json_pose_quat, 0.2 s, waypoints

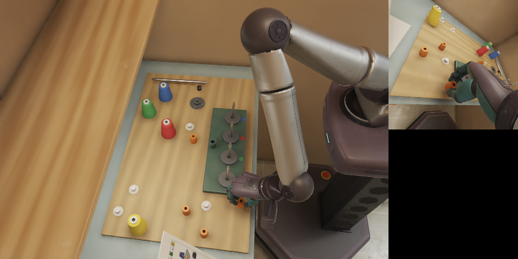R 370 234 855, 0 1 -100, 94 -34 0, 16, tips 15 32 124, 23 63 125, 6 63 125, -10 42 56, -22 42 51. Base. Camera 420 578 1758, 11 -54 -83, -99 -13 -5
{"arm": {"position": [0.370, 0.234, 0.855], "rotation": [0.002, -0.819, -0.573, -0.001], "gripper": 0.016, "thumb": [0.015, 0.032, 0.124], "index": [0.023, 0.063, 0.125], "middle": [0.006, 0.063, 0.125], "ring": [-0.010, 0.042, 0.056], "little": [-0.022, 0.042, 0.051]}, "base": [0.000, 0.000, 0.000]}

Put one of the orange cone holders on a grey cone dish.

{"arm": {"position": [0.377, 0.223, 0.877], "rotation": [0.002, -0.834, -0.552, 0.000], "gripper": 0.001, "thumb": [0.016, 0.044, 0.120], "index": [0.023, 0.057, 0.123], "middle": [0.005, 0.057, 0.123], "ring": [-0.010, 0.042, 0.057]}}
